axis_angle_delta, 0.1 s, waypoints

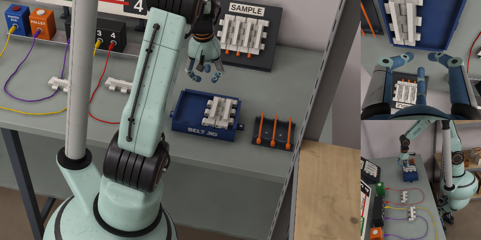R 330 266 137, 16 1 -99, -35 94 -5, 35, tips 0 -26 147, 22 13 146, -22 13 146. Base. Camera -343 -639 1054, 39 60 -70, 86 -51 4

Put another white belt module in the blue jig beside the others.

position: -0.2 4.1 0.0; rotation: -0.01 0.15 -0.99 13.5; index: 0.0 0.0 0.0; middle: 0.0 0.0 0.0
base: 0.0 0.0 0.0
